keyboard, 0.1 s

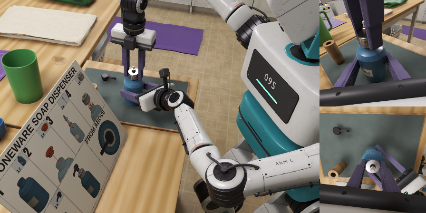R -49 680 872, 0 100 0, 96 0 -29, 37. L -54 751 878, -58 41 70, 77 0 64, 67. Base. Camera 810, 4 69 73, 100 -6 0

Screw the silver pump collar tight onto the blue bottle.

R> z11 L> x10
